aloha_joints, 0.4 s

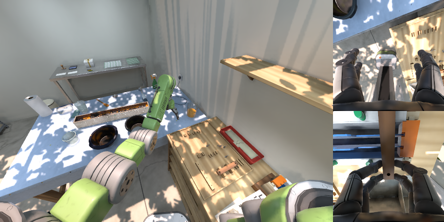R joints 98 1 71 30 136 126 -164, 13 -675 152, 0 0 -100, -94 -35 0, 20, tips 18 -18 146, 18 18 146, -18 18 146, -18 -18 146. L joints -23 67 -11 62 107 163 -140, 635 -38 293, 0 0 -100, 0 -100 0, 126, tips 18 74 147, 18 -74 147, -18 -74 147, -18 74 147. Torso joints 831. Base. Camera 116 -8 834, 73 -4 -68, -6 -100 0
[-0.398, 1.166, -0.199, 1.088, 1.867, 2.840, -2.447, 1.00, 0.018, 0.074, 0.147, 0.018, -0.074, 0.147, -0.018, -0.074, 0.147, -0.018, 0.074, 0.147, 1.715, 0.016, 1.236, 0.515, 2.365, 2.205, -2.854, 0.16, 0.018, -0.018, 0.146, 0.018, 0.018, 0.146, -0.018, 0.018, 0.146, -0.018, -0.018, 0.146, 0.831, 0.000, 0.000, 0.000]

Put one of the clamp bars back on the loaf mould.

[-0.399, 1.166, -0.199, 1.088, 1.866, 2.840, -2.447, 1.00, 0.018, 0.074, 0.147, 0.018, -0.074, 0.147, -0.018, -0.074, 0.147, -0.018, 0.074, 0.147, 1.715, 0.014, 1.215, 0.524, 2.380, 2.181, -2.839, 0.04, 0.018, -0.001, 0.138, 0.018, -0.007, 0.135, -0.018, -0.007, 0.134, -0.018, 0.007, 0.134, 0.831, 0.000, 0.000, 0.000]
